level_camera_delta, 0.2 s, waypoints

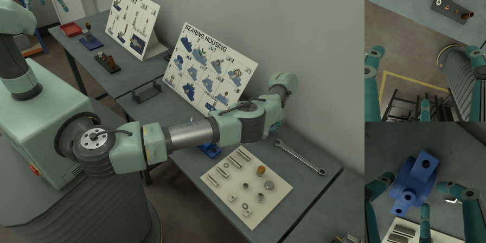R 337 764 636, 0 100 0, 64 0 -77, 68, tips 0 -66 147, 26 15 147, -26 15 146. L -584 468 1065, 0 100 0, 100 0 4, 142, tips 0 82 147, 71 -41 147, -71 -41 147. Base. Camera 792, 0 75 67, 100 0 0

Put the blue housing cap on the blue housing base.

R500500500500500500495t500500500i496498500m504498500 L500500500 B500500500
